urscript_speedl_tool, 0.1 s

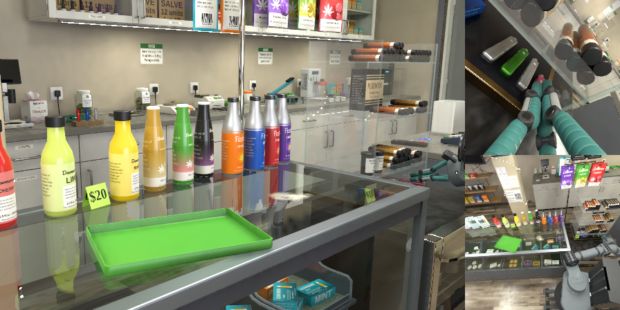R 632 393 1612, -64 33 69, -22 -95 24, 2. Base. Camera 442, 0 19 98, 100 -1 0

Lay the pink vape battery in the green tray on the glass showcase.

speedl(in_tool([0.000, -0.025, -0.068, 0.00, 0.00, 0.00]), a=5)
rq_move(255)
set_base([0.000, 0.000, 0.00])
